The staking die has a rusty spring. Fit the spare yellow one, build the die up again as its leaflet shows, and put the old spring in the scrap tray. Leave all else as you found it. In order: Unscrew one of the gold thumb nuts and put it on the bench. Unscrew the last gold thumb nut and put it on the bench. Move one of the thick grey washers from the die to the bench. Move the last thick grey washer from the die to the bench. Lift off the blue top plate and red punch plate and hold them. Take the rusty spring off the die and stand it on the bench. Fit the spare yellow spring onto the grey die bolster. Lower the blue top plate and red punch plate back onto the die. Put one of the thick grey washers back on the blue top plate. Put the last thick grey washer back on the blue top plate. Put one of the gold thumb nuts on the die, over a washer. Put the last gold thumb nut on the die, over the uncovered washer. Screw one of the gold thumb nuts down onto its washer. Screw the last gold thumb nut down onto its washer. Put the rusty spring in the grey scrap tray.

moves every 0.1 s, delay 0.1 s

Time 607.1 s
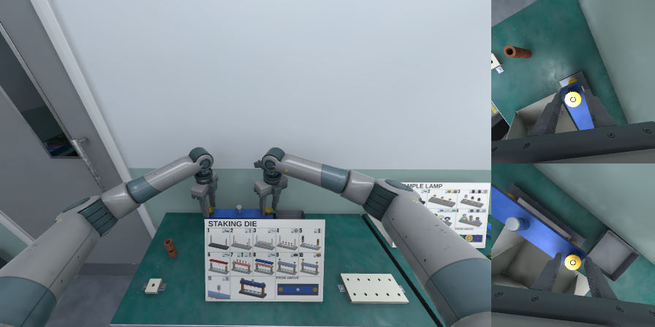C533 R526649376500600500588500548050e597585329 L461650376500600500530500595050e398595320

hold
hold
R500493498500499500500 L500494498500499500500
R500486498500498500503 L500488498500497500504
R501474499500496500500 L499478498501495500500e498485504
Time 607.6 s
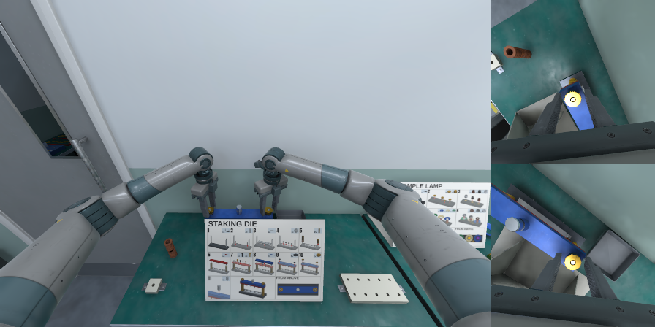C533 R525649376500600500588500548050e597585329 L461649376500600500530500595050e398595320

R500466498500494500500 L496473497501493500497e494477505
R499463498500490500500 L489474496500490500500e489478502
R496466497500487500500 L480480495500489500500
R494470497500484500500 L471488494500488500500
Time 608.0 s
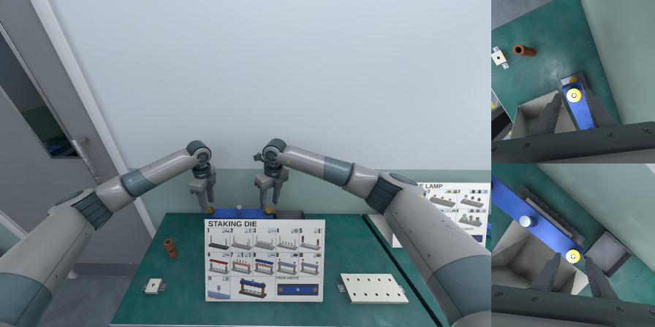C533 R525638376500600500583500556053e597578331 L459641375500600500520500598051e394587320

R493473497500483500504 L464494492500488500500
R493475497500482500500 L462498489500488500500
R493475497500482500500 L462501486500490500500
R493476497500481500497 L465504481500493500504
